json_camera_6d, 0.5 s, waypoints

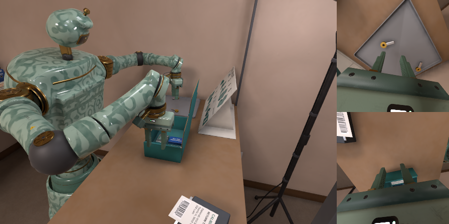R -41 109 636, 0 88 48, -96 -13 23, 40. L 41 -101 1176, 0 88 47, -35 -44 83, 41. Base. Camera 565, 0 -88 -47
{"right": {"position": [-0.041, 0.109, 0.636], "rotation": [-0.263, 0.461, -0.848, -0.965, -0.129, 0.229], "gripper": 0.040}, "left": {"position": [0.041, -0.101, 1.176], "rotation": [-0.938, 0.160, -0.309, -0.348, -0.440, 0.828], "gripper": 0.041}, "base": [0.000, 0.000, 0.000]}

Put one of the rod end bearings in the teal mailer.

{"right": {"position": [-0.041, 0.109, 0.636], "rotation": [-0.263, 0.460, -0.848, -0.965, -0.129, 0.229], "gripper": 0.040}, "left": {"position": [0.043, -0.155, 1.315], "rotation": [-0.813, 0.270, -0.516, -0.582, -0.385, 0.716], "gripper": 0.036}, "base": [0.000, 0.000, 0.000]}
